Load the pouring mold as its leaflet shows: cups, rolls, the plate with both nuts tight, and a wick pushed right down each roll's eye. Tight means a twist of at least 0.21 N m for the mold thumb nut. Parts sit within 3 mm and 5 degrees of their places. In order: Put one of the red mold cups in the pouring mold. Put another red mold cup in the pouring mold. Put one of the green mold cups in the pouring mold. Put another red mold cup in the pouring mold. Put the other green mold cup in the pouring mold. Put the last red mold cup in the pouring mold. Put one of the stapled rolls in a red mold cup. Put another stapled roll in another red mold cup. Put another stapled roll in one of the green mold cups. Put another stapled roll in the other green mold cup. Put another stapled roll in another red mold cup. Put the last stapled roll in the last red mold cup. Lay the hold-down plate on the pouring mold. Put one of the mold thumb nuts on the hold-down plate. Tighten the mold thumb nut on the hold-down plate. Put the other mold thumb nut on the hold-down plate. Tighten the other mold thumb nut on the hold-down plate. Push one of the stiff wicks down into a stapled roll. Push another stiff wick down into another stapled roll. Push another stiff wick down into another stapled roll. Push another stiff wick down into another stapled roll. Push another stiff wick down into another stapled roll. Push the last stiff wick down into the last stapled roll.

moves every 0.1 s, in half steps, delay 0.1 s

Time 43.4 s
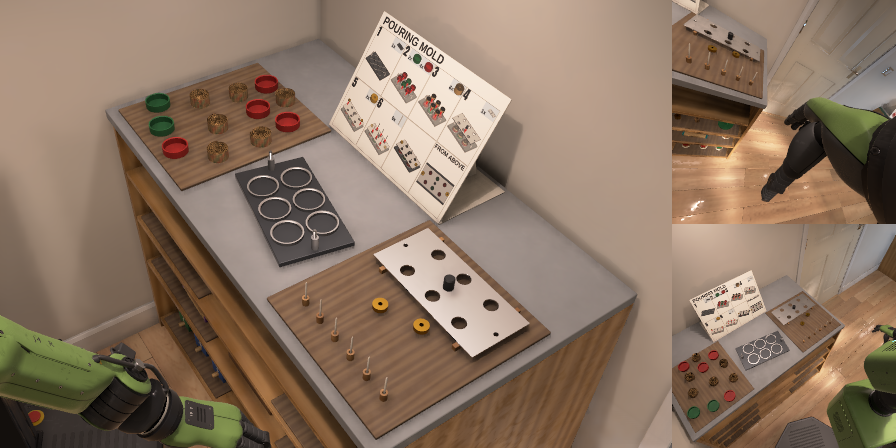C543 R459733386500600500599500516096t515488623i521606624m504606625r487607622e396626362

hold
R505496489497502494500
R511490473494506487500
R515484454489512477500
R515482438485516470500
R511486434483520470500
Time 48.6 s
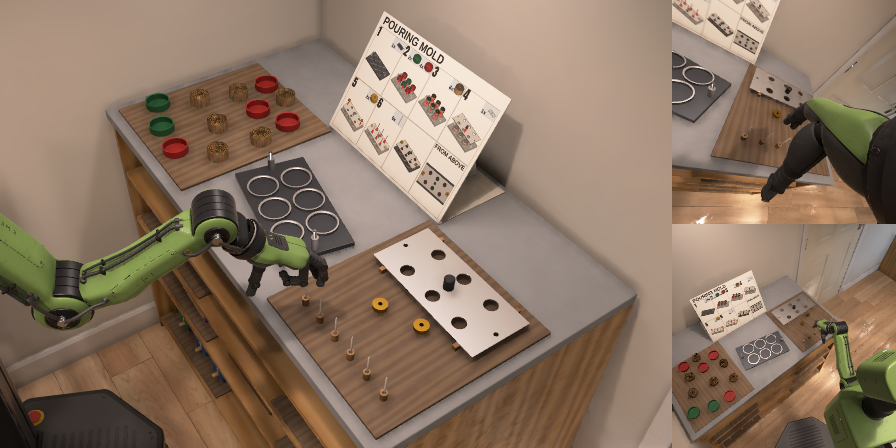C543 R477740469500600500596500528096t515488623i523606624m506606625r490540566e391726449

R500534500e504540500
R500520500e506528501
hold
hold
hold
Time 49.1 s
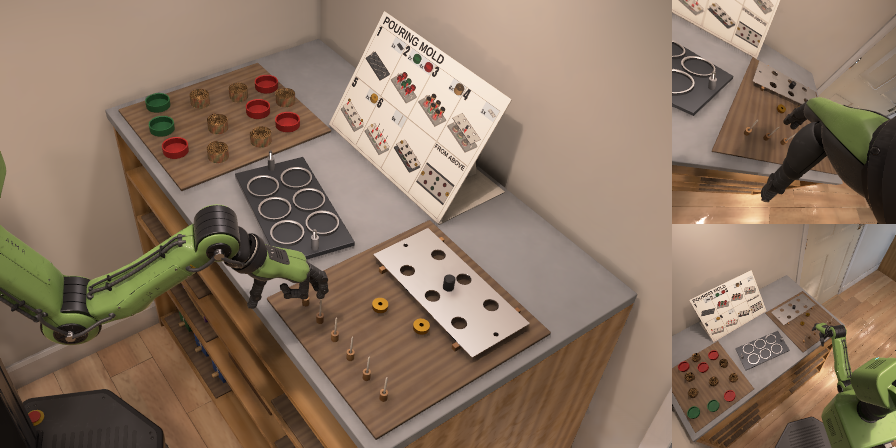C543 R477747469500600500596500528096t515488623i523606624m506606625r490540566e392735449

hold
hold
B500500502
B500500509
B500500519
R500500500 B500500528
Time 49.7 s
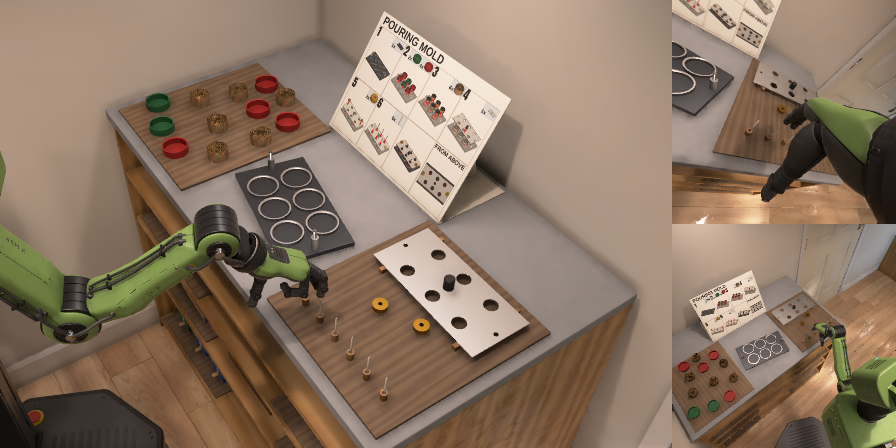C543 R477747470500600500596500529096t515488623i523606624m506606625r490540566e392734450

R500500502 B500500537
B500500545
B500500553
B500500559
R500500502 B500500565
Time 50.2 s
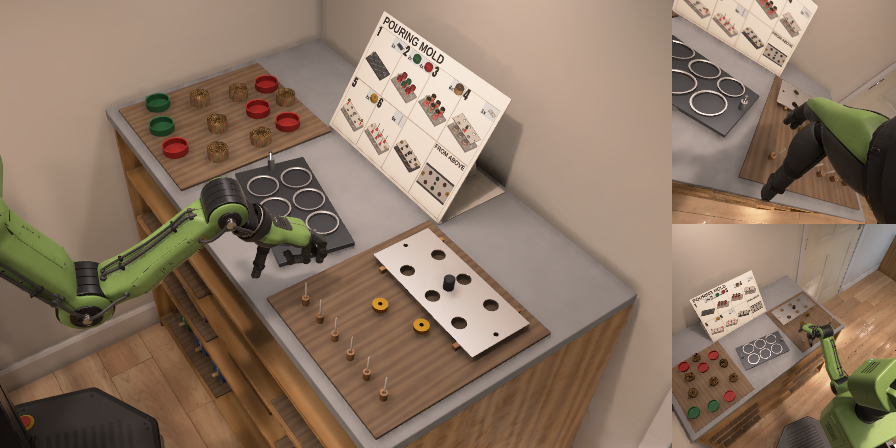C543 R476747492500600500591500542096t515488623i523606624m506606625r490540566e395734459

B500500571
B500500576
B500500579
B500500581
B500500583
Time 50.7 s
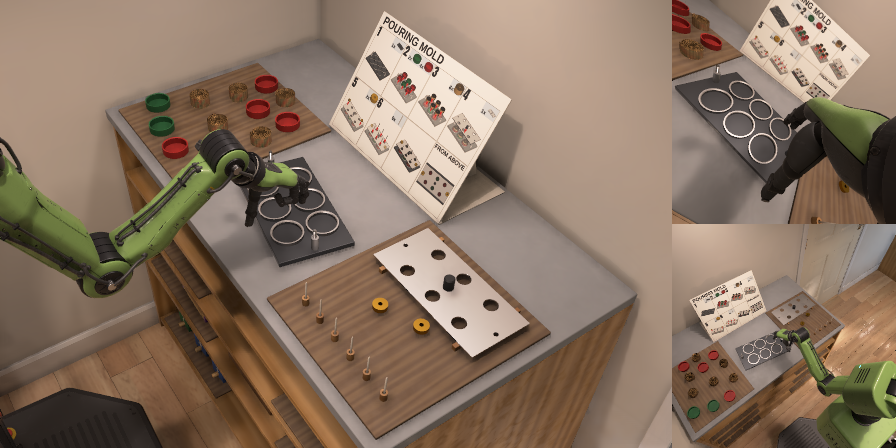C543 R467747529500600500576500565096t515488623i523606624m506606625r490540566e398734476

B500500583
B500500583
B500500581
R498500500 B500500578
B500500574
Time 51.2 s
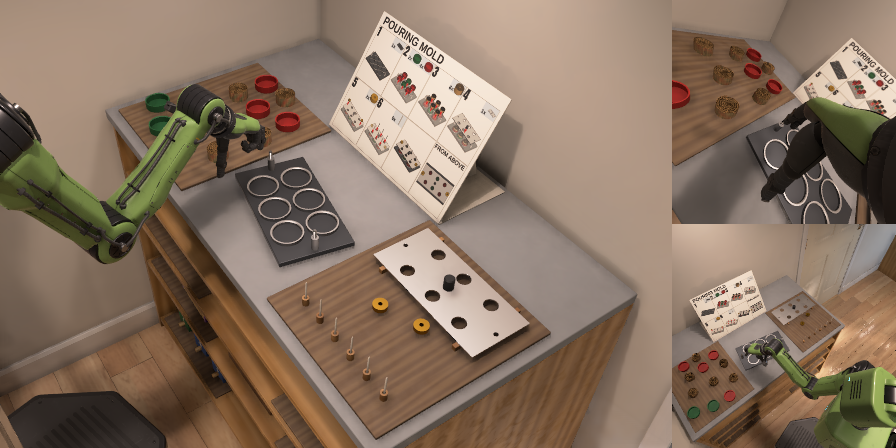C543 R445747567500600500553500585096t515488623i523606624m506606625r490540566e395734496

B500500570
B500500564
B500500558
B500500550
B500500542
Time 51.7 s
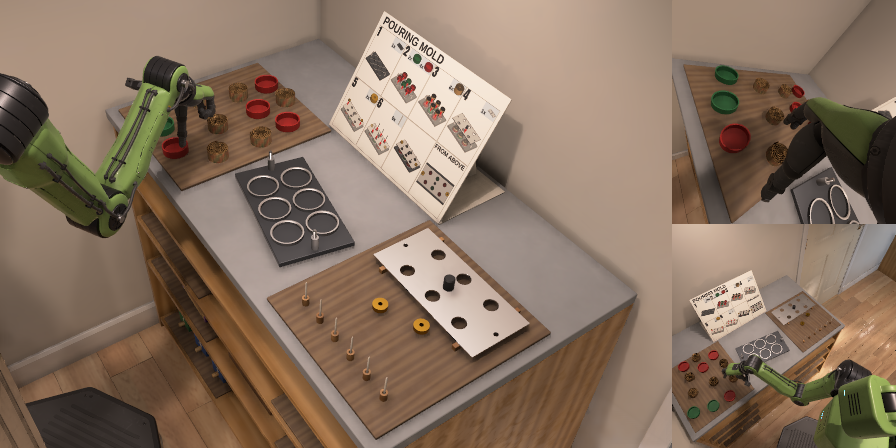C543 R419747592500600500530500595096t515488623i523606624m506606625r490540566e388734511

B500500534
R502500498 B500500526
B500500516
B500500507
hold
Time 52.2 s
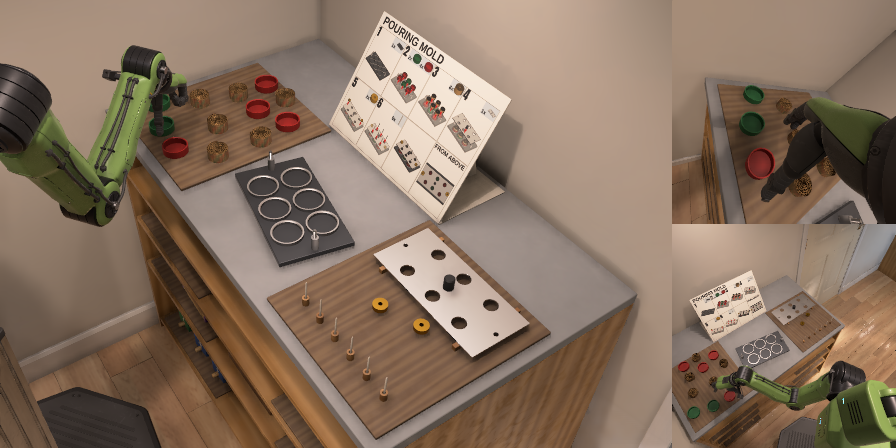C543 R405747601500600500519500598096t515488623i523606624m506606625r490540566e384735517

hold
R500528500t500503501i501494501m500497500
R502554502500502500500t500511501i501486501m500488500
R502562500t500512501i500487501m500488500
R502552500i500495500m500489500
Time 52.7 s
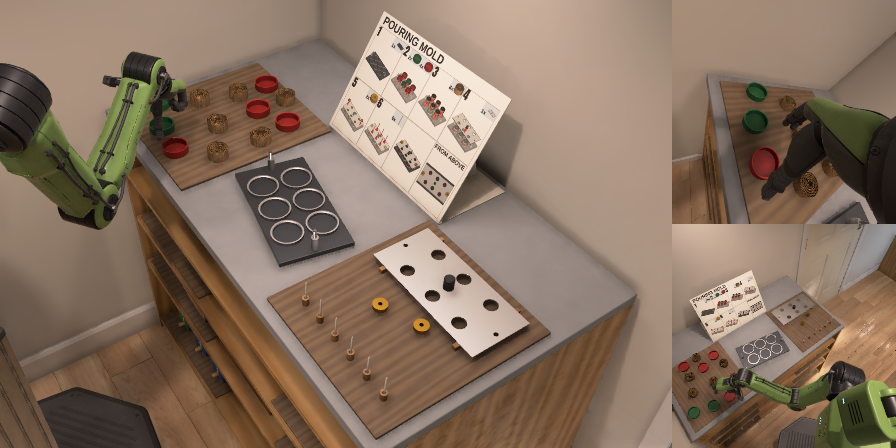C543 R404753602500600500519500598094t515492624i524598626m506602625r490540566e383736515

R502532500t500504500i500498500
Rt500504500i500497500m500498500
R500500500t500511501i500494500m500496500r500500498
Rt500501500i500501500m501500500r501500500
R498500500i500502500r500500501
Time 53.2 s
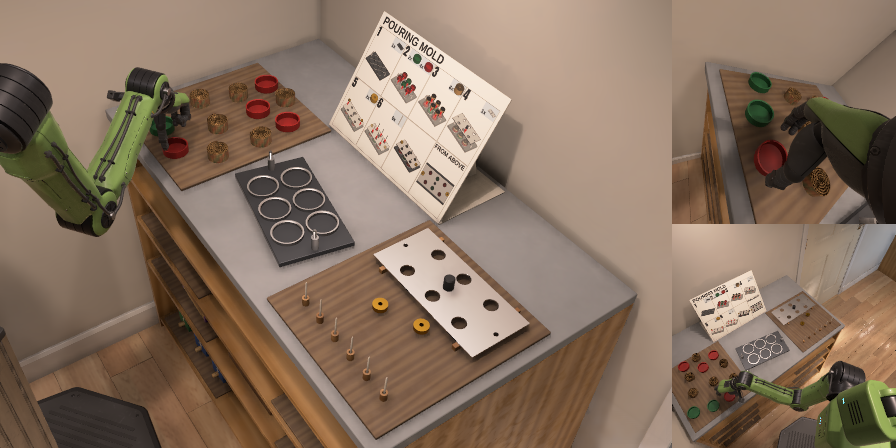C543 R405760602500600500520500598071t515504625i524589626m506591625r490540566e383737512

Rm500502500r500500501
hold
hold
R500516500
R500534500500502500500
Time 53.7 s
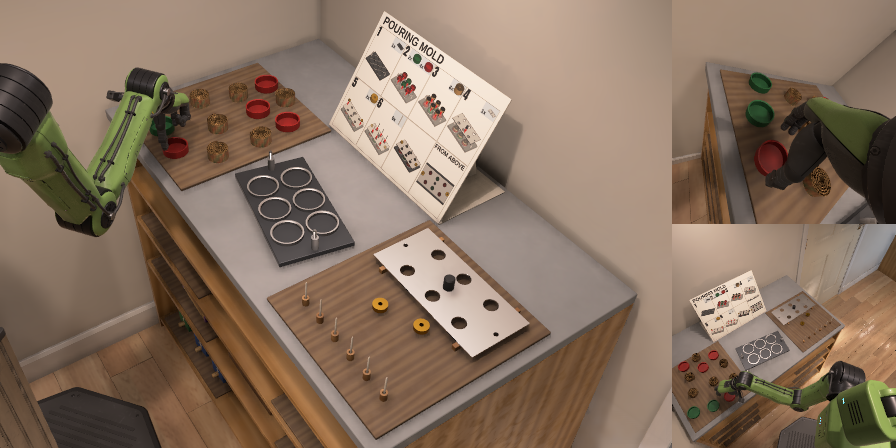C543 R405760602500600500520500598074t515502624i524591626m506592625r490540566e382737512

R502540500
R502534500
R500520500
hold
hold
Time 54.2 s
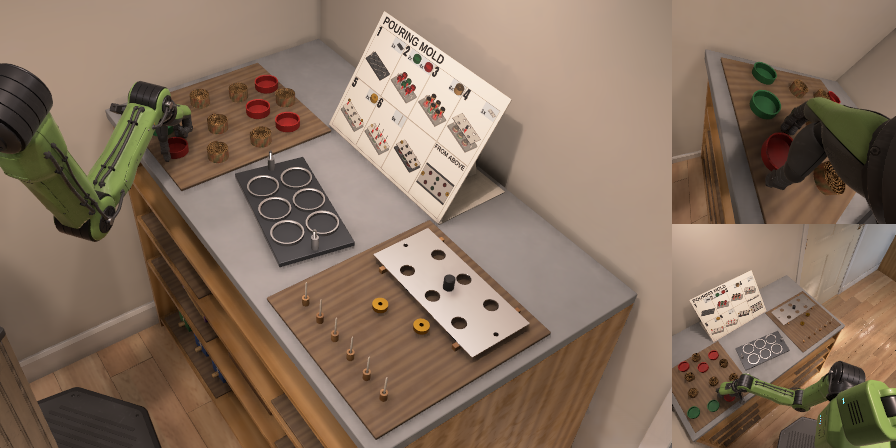C543 R405768602500600500521500598074t515502624i524591626m506592625r490540566e382738510

Rt500504500i500497500m500496500
Rt500505500i500496500m500495500
Rt500505500i500496500m500495500
Rt500505500i500496500m500495500
Rt500504500i500496500m500495500
Rt500504500i500496500m500495500
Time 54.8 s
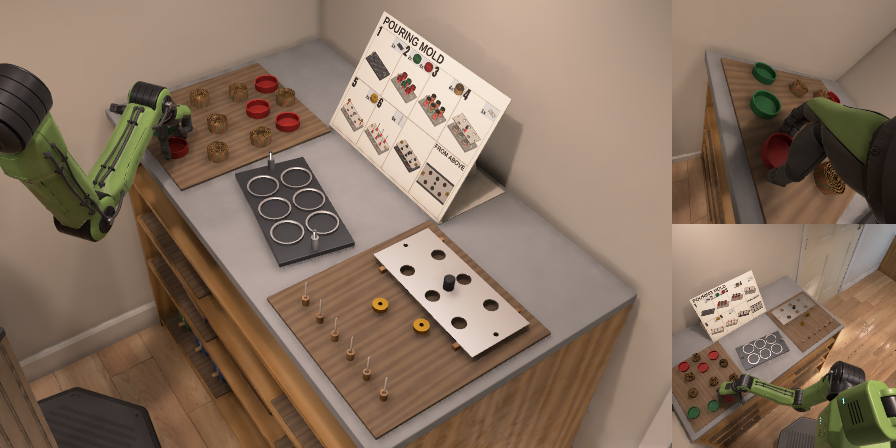C543 R405768602500600500521500598062t515509624i524586626m506585625r490540566e382738510

Rt500504500i500495500m500495500
Rt500504500i500495500m500495500
Rt500499500i500495500m501500500
Ri500495500m500501500
Rt500504500i500499500m500498500
Rt500513499i500497499m500494499r500500498
Rt501520498i499494499m500491498r500500497
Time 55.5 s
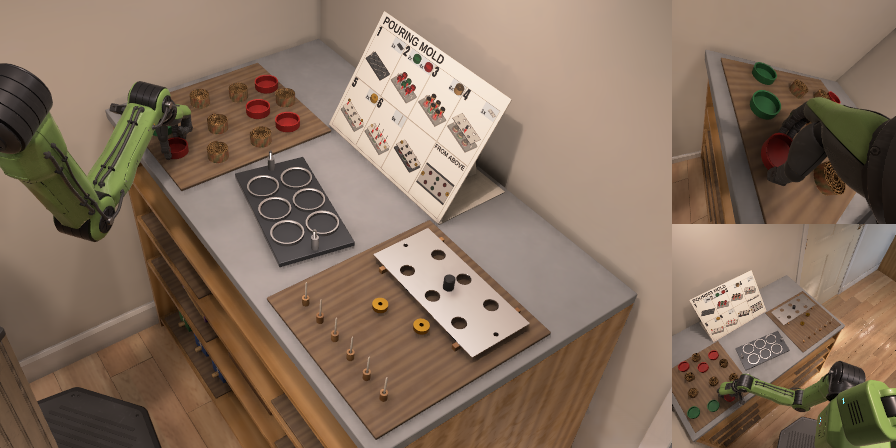C543 R405768602500600500521500598056t515509624i524579626m506581626r490540566e382738510

R500496500t501519498i499492499m500491498r500500497
R500470500t501519498i499491499m500489498r500500497
R502438500r500500497
R506416499r500500497
R517412494498506500500r500500497
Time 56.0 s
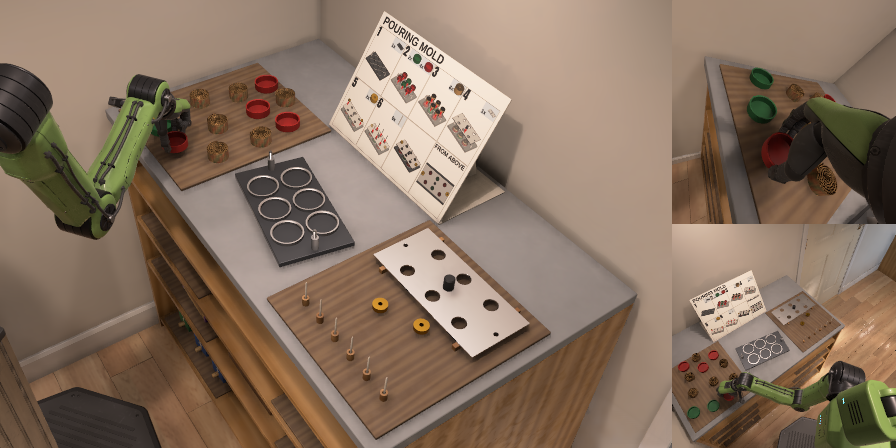C543 R405762602500600500521500598052t515512624i524579625m506580625r490540562e383737511

R546434483498518500500
R577462471500532500500r500501497
R597484463500540500500
R602496461500544500500
R602500461500544500500r500501499
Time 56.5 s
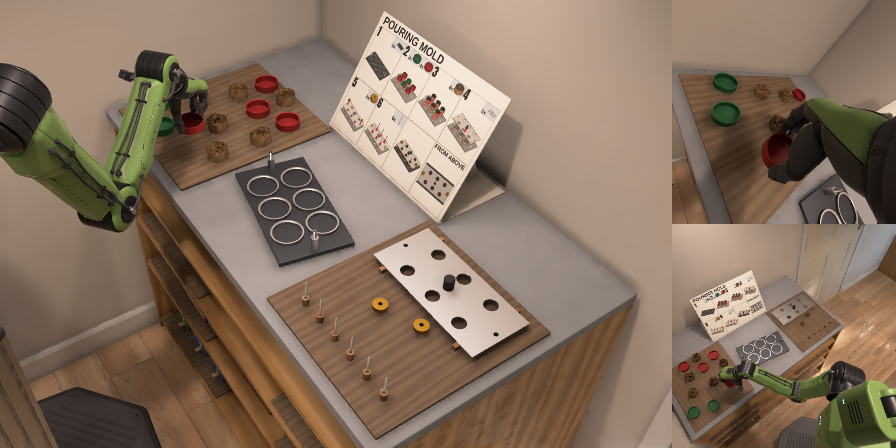C543 R420747596500600500540500592052t515512625i524579625m506580625r490541557e395735512

R603500463500544500500
R604500462500546500500
R606500460500546500500r500501499
R606500458498546500500
R606498458498546498500
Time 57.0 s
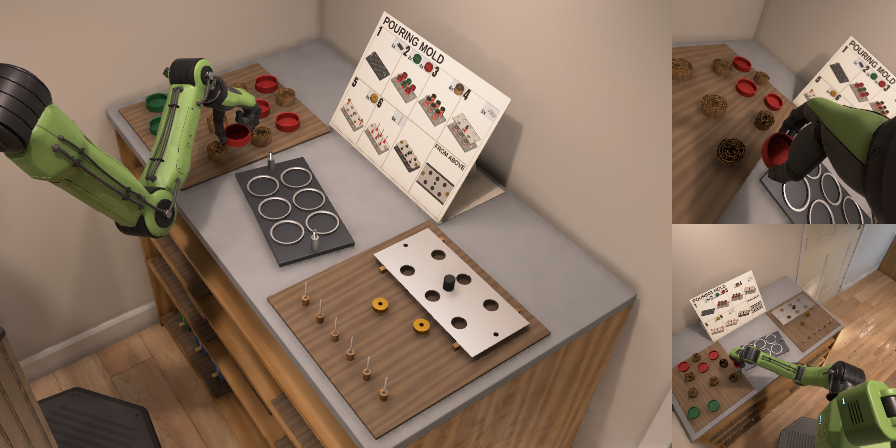C543 R447748586499600500574500567052t515512625i524579625m506580625r490542556e413731505

R604498460500544498500
R600498461500544498500
R585498466500538500500
R565498473500528498500
R536498484500514498500
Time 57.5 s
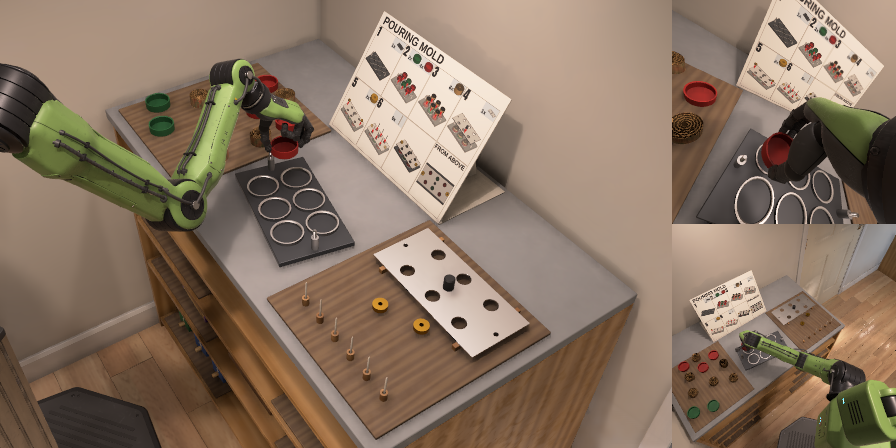C543 R473748577499600500594501533052t515512625i524579625m506580625r490543556e428724502

R513498493
hold
hold
hold
hold
hold
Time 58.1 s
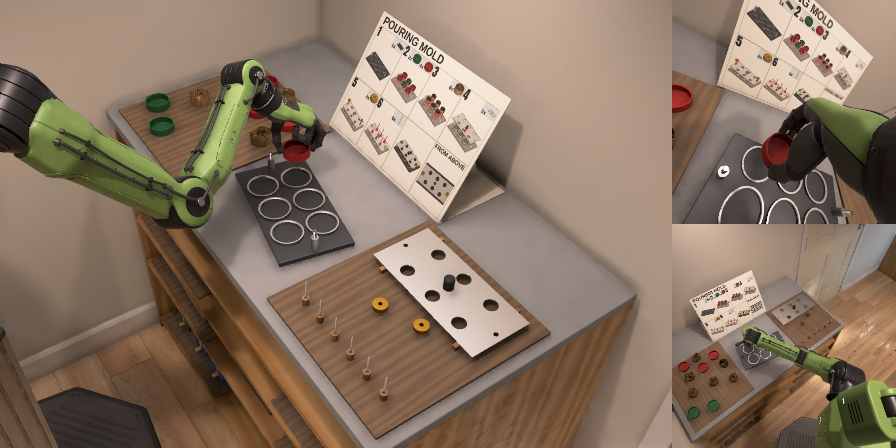C543 R477747575500600500596500527052t515512625i524579625m506580625r490543556e430722501

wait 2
R496524504500496500500
R495548507500490500500
R495562507500488500500t502519497
R496562504500488500500
R496552502500490500500
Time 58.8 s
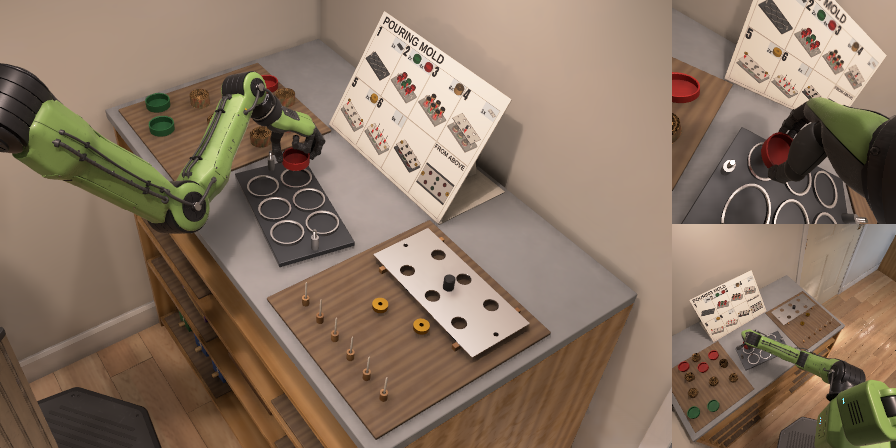C543 R477756576500600500595500532052t515512624i524579625m506580625r490543556e428724500

R498538500
R500530500500496500500
R500524500500496500500t501514498i499493499m500492498
R500512500t500505500i500498500m500497500
R498504500t500499500i500501500m500501500
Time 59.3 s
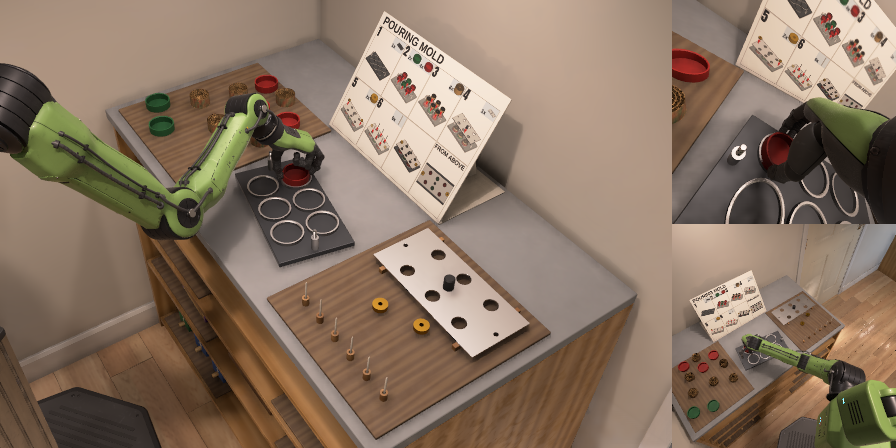C543 R477766576500600500592501538052t516512624i524579625m506580626r490543556e425727498

Rt500498500i500502500m500503500
R498504500500500500500t500497500i500503500m500504500
Rt500496500i500504500m500505500
R500502500t499495500i500507500m500508501r500498504
Rt499497500m500509501r500499505
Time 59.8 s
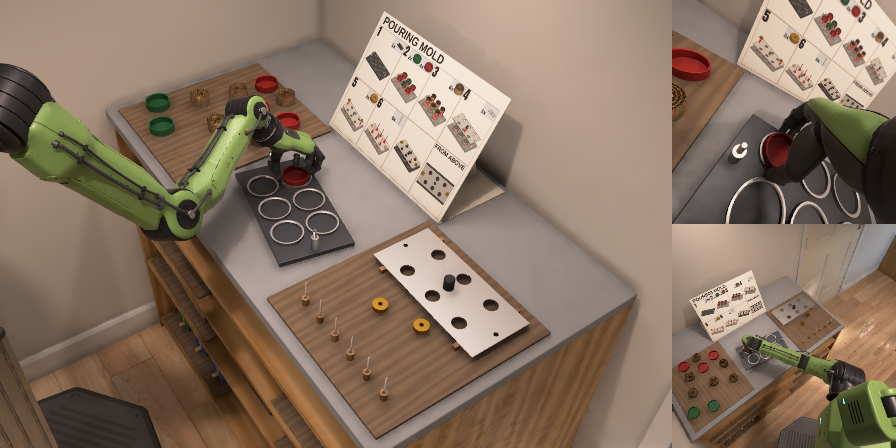C543 R476767576500600500592500539059t516508624i524582625m506582625r490543556e425727498

Rm500505500r500499505
Rt499498500m500500499r500499506
Rt499498500m500498500r500499505
Rr500499504
Rm500499500
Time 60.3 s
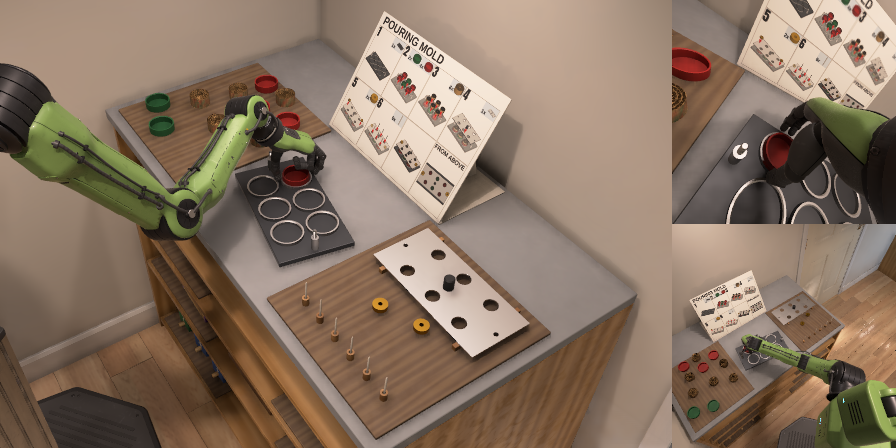C543 R476767576500600500592500538068t515505624i524588625m506589625r490541564e425727498

hold
hold
R500468500500504500500
R498434498500510500500t499500500
R491412493500514500500t500501500
R478416480500514500500t500498500i500503500m500503500
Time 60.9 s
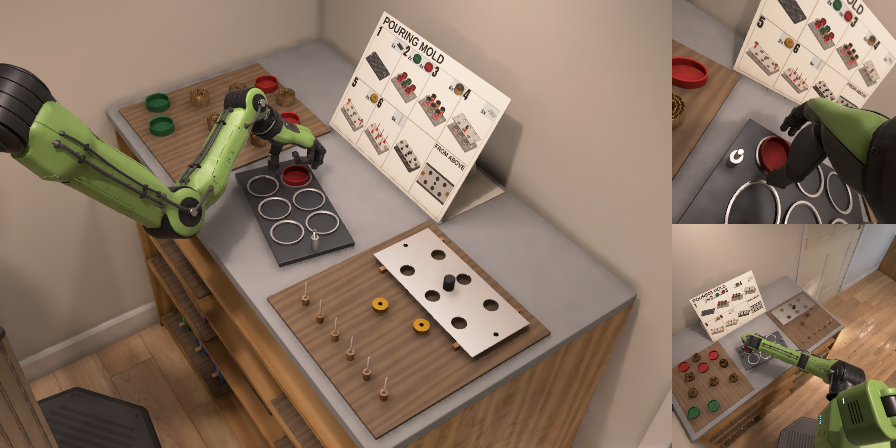C543 R476760576500600500594500535068t515504624i524588625m506588625r490540566e427726499

R451442459500510500500
R429472437500508500500
R417492425
R415498423498500500500
R413502425498494500500
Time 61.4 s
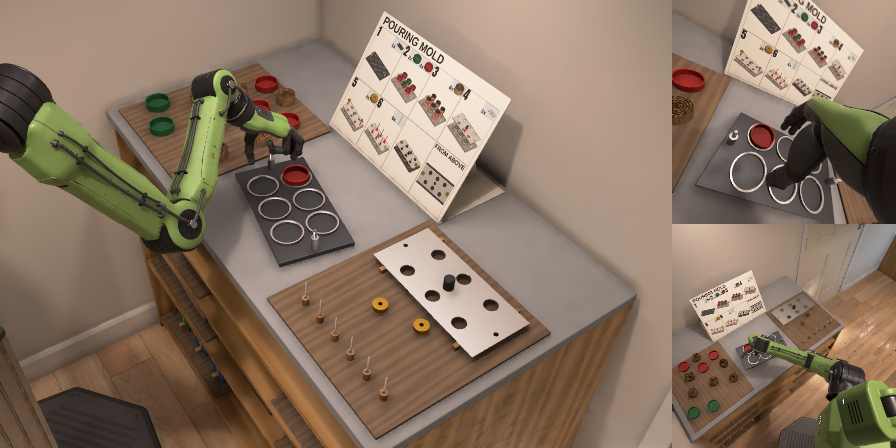C543 R463747564500600501596499527073t515503624i524591625m506591625r490540566e427728488

R413502427498490502500
R413502427498486502500
R415502427498482502500
R427504438498482502500
R445502454498484502500
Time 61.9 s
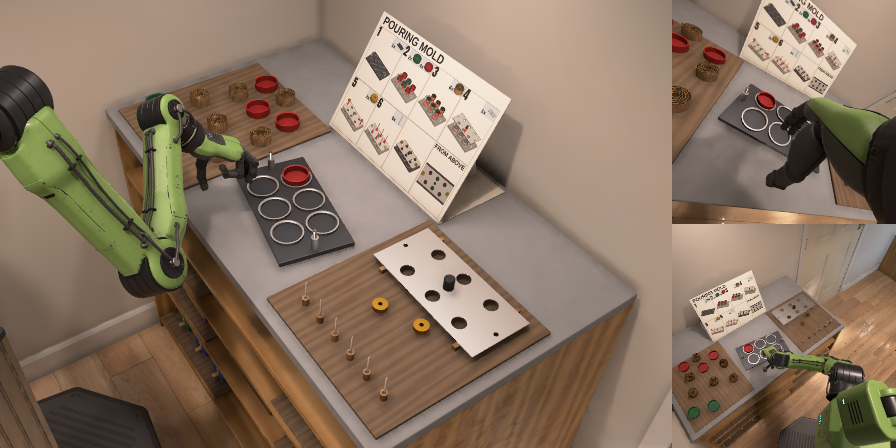C543 R441747544501600500593499536073t515503624i524591625m506591625r490540566e421730467

R467502475498488502500
hold
hold
R498502502500500500500
hold
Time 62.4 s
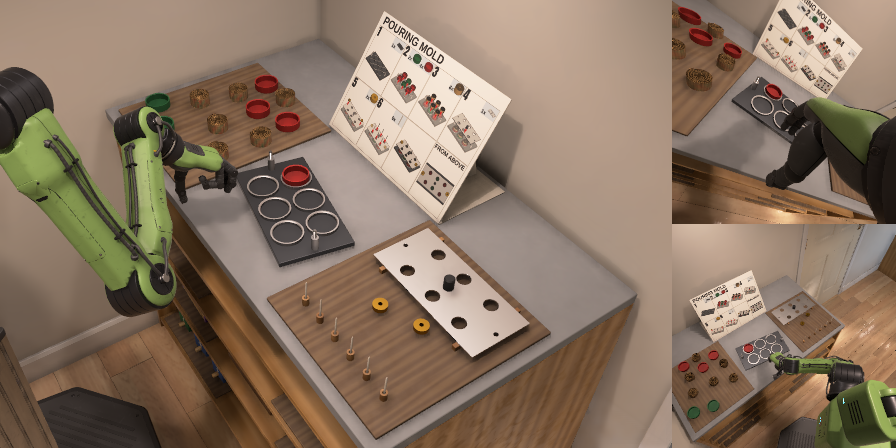C543 R433747537500600500590500544073t515503624i524591625m506591625r490540566e419730459

hold
R500500500
R500500500
B504500498
R500500498 B517500491
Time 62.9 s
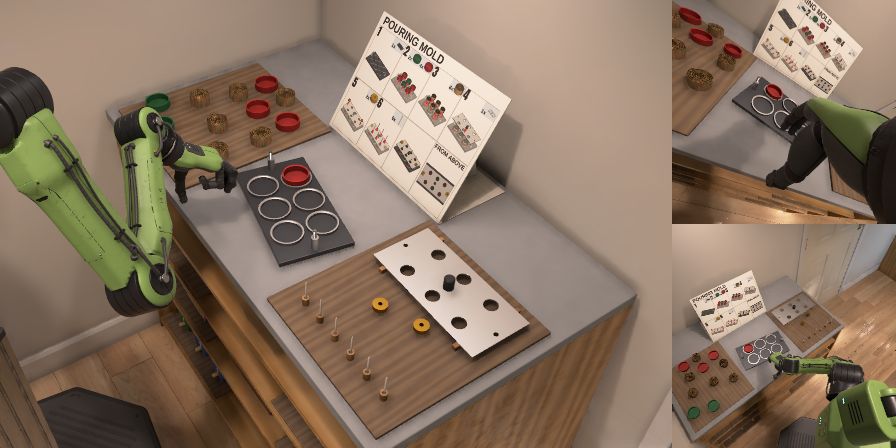C543 R433747537500600500590500544073t515503624i524591625m506591625r490540566e419730459

B533499482
B544499475
B545499476
B537499480
B521500488
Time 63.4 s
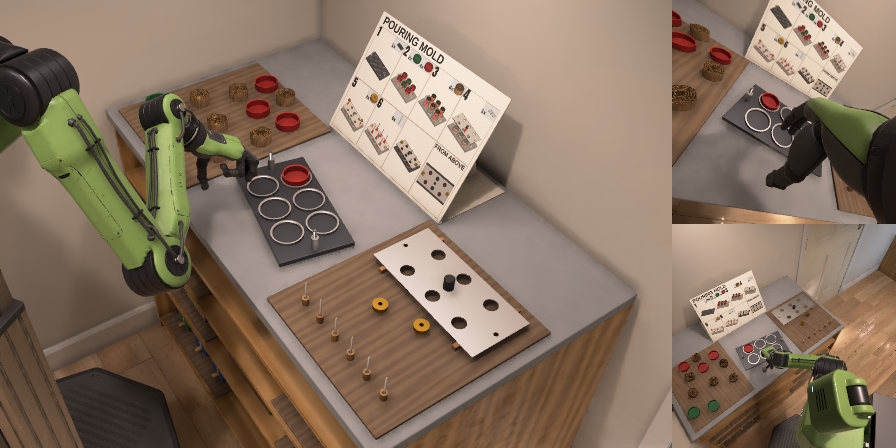C543 R444748548500600499593500537073t515503624i524591625m506591625r490540566e423730469

B507500491
B502500481
B504500462
B507500446
R504502502500502500500 B508499438
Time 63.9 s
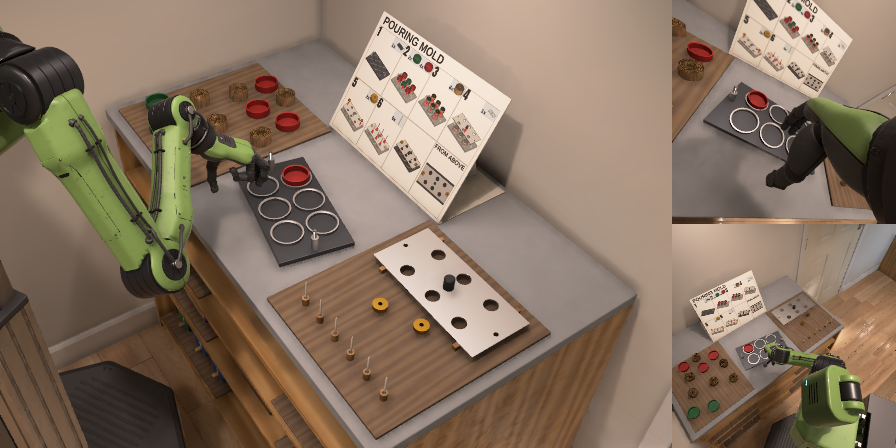C543 R448747544500600500595500531073t515503624i524591625m506591625r490540566e424730468

B508499439
B507500447
B506500461
R498500502 B503500480
R500500504
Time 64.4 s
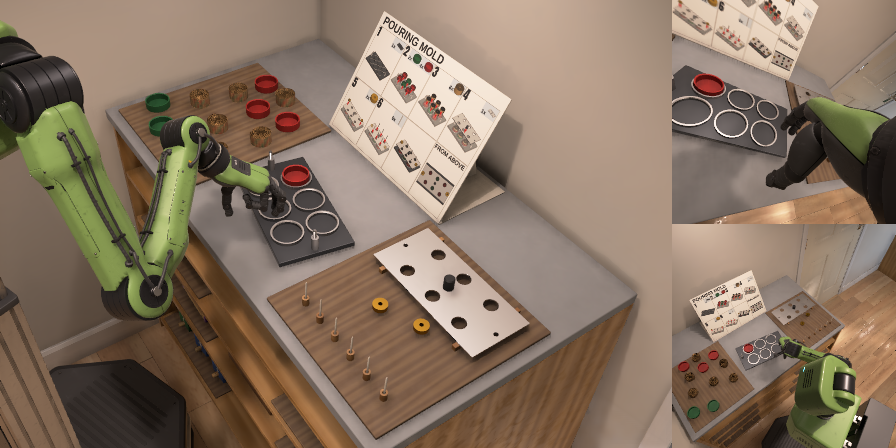C543 R458747524500600500600500510073t515503624i524591625m506591625r490540566e418730456

R500500504500498500500
hold
R498498500500500500500
hold
R500500500
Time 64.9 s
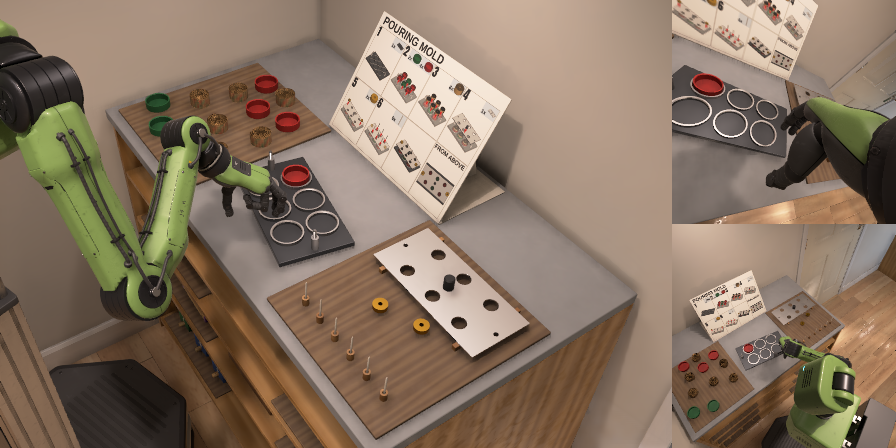C543 R458747524500600500599500510073t515503624i524591625m506591625r490540566e418730455

hold
hold
R504500532500484500500
R507502566500468500500
R508502594500460500500
R510502606500458500500
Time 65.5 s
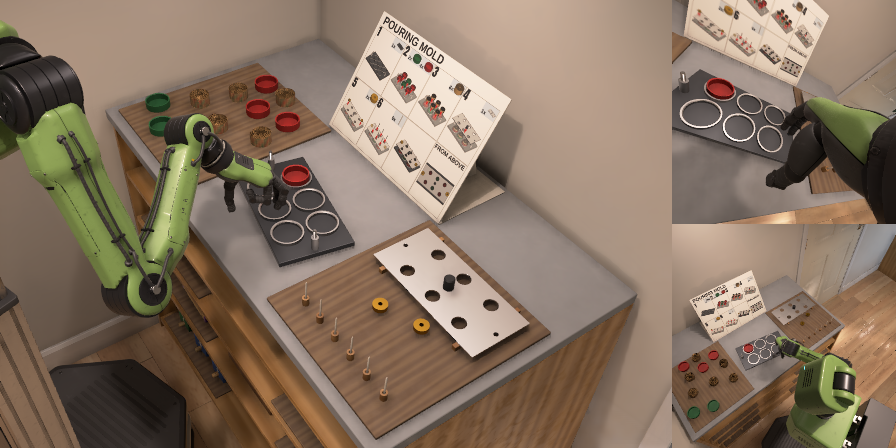C543 R459748531500600500598500521073t515503624i524591625m506591625r490540566e416733462

R510502610500458500500
R510504610502460500500
R510504612502464500500
R510502610502466500500
R508502612502468500500
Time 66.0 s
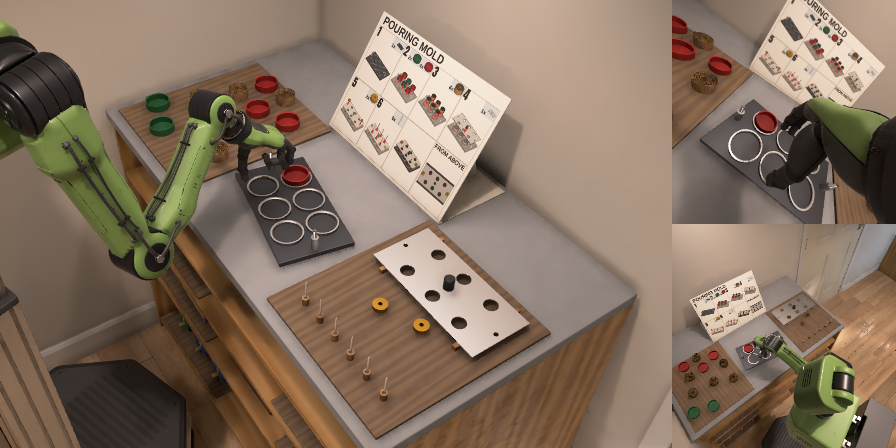C543 R462748559500600500583501555073t515503624i524591625m506591625r490540566e412739491

R508504610502470500500
R510504610500472500500
R510502610500474500500
R510502612502476500500
R510504610502478500500
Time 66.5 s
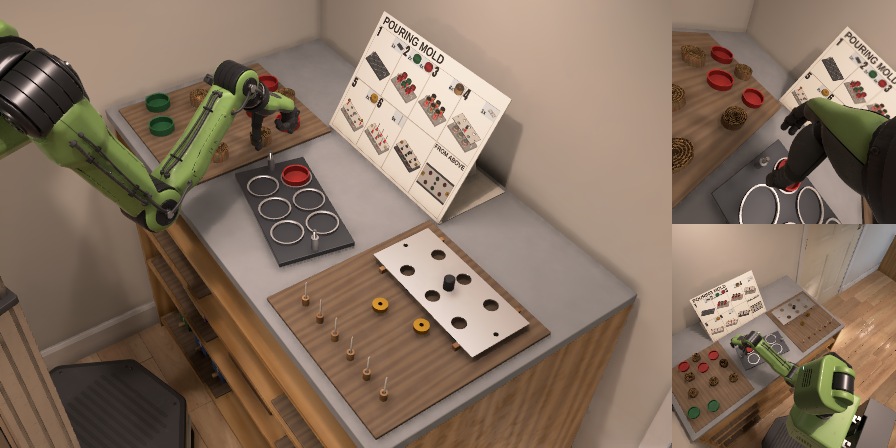C543 R464749589499600499565501576073t515503624i524591625m506591625r490540566e412734517

R510504610502482500500
R510506610502484500500
R511520603502486500500
R510536593502488498500
R506548570502492500500
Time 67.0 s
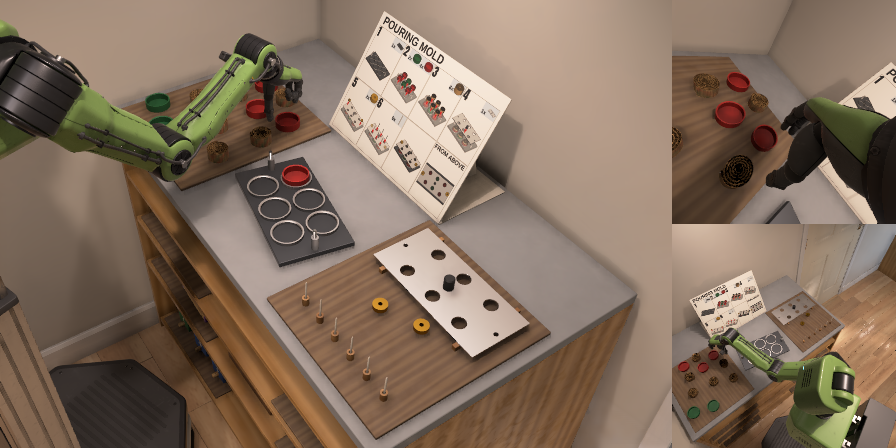C543 R467751618499600499551501586073t515503624i524591625m506591625r490540566e417721538

R505550542
R502534516502500500500
hold
R500502498
hold
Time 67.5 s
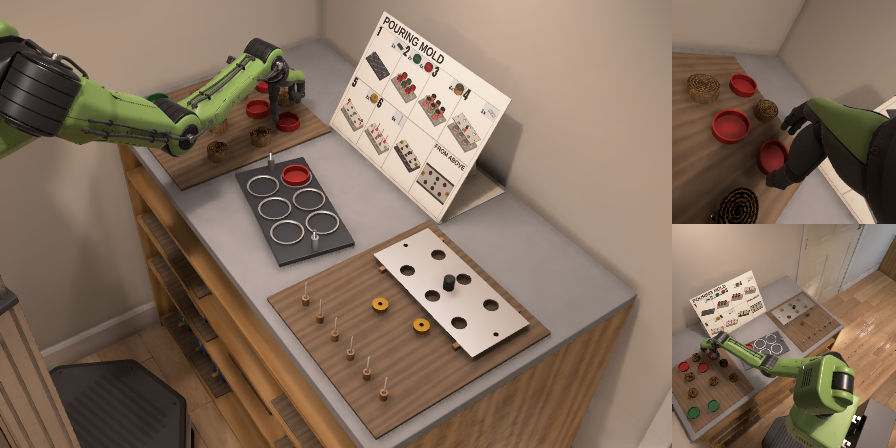C543 R468760628500600500547500588073t515503624i524591625m506591625r490540566e419714545

hold
R504518500
R508534499500502500500
R506540499
R502532500
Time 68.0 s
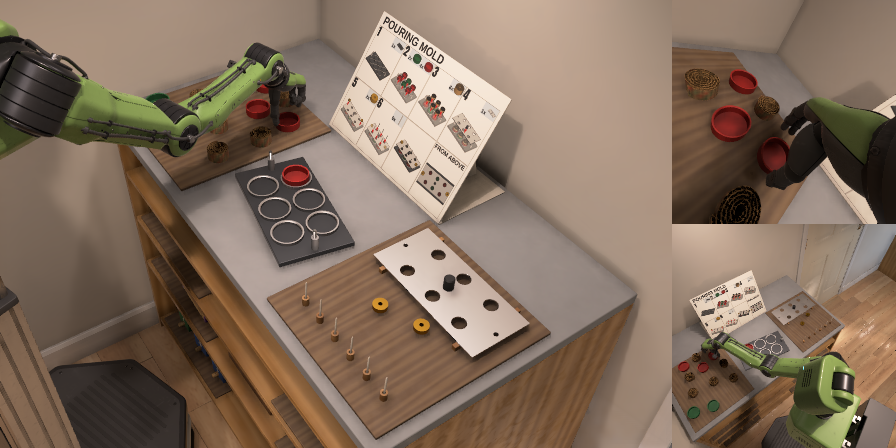C543 R469764628500600500548500588073t515503624i524591625m506591625r490540566e420714544

R500520500
hold
hold
Rt500504500i500495500m500496500
Rt500505500m500495500
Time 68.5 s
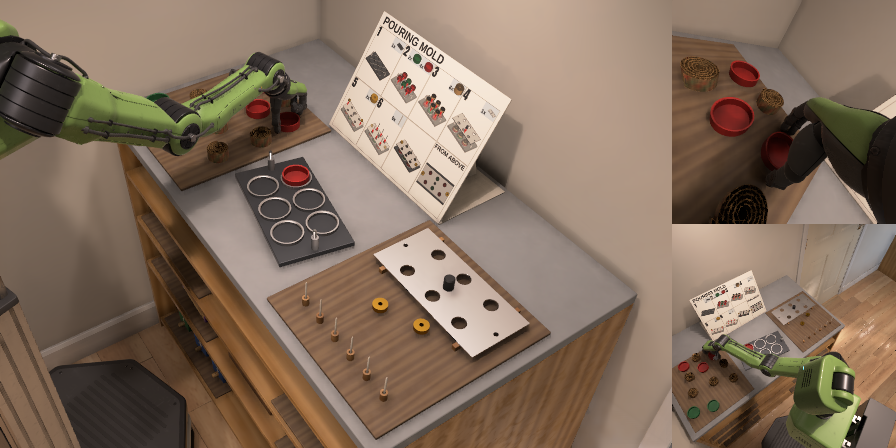C543 R469768628500600500548500587073t515503624i524591625m506591625r490540566e420713545

Ri500495500m500495500
Rt500505500i500495500m500495500
Rt500504500i500495500m500495500
Rt500504500i500495500m500495500
Rt500504500i500495500m500495500
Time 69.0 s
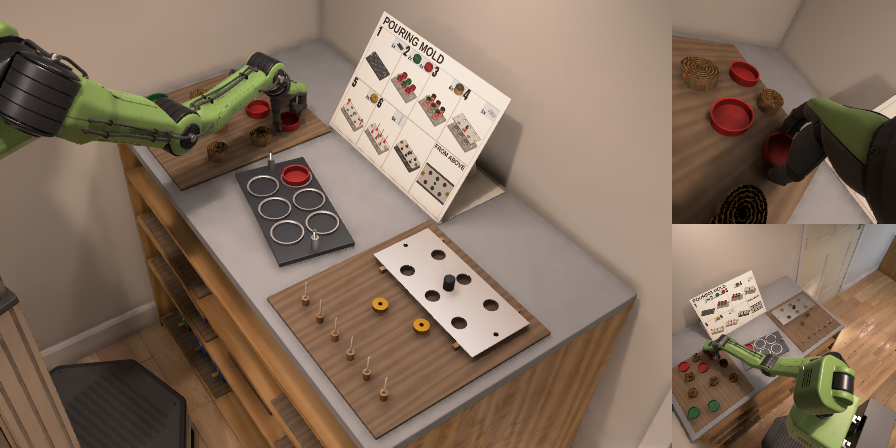C543 R469768628500600500548500587058t515510624i524582625m506583625r490540566e420713545

Rt500499500i500495500m500495500
Rt500504500i500499500m500499500
Rt501512499i499497499m500497499r500500498
Rt501520498i499495499m500495498r500500497
Ri499492499m500493498
Rt501518498i499489499m500490498r500500497
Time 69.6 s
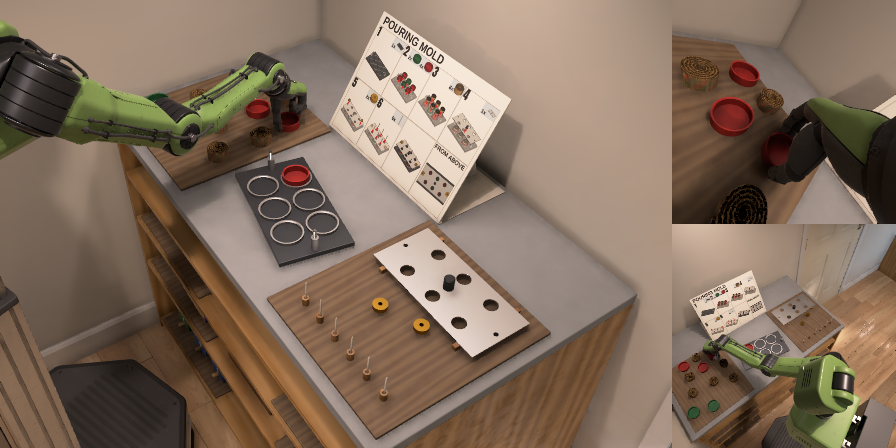C543 R469768628500600500548500587054t515512624i524581625m506581625r490540564e420713545

Rr500500497
hold
Rr500500497
hold
R500494500r500501497
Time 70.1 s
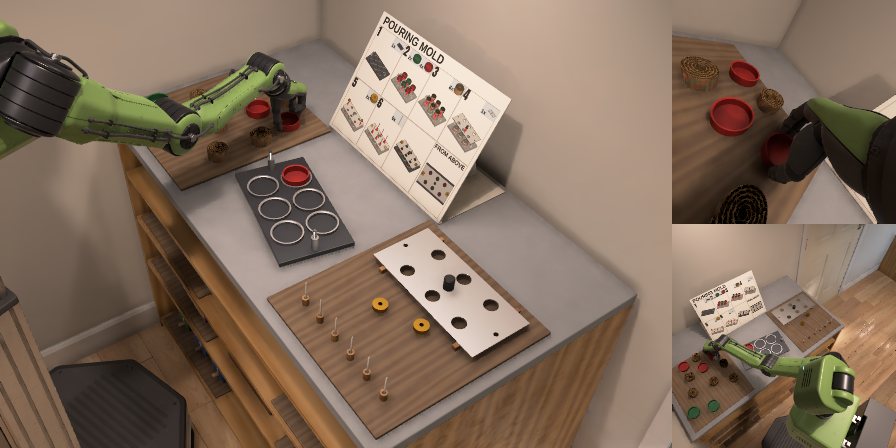C543 R469768628500600500548500587053t515512624i524580625m506580625r490540560e420713545

R500470500
R500444500
R500422496r500501499
R496414486
R491430459500502500500
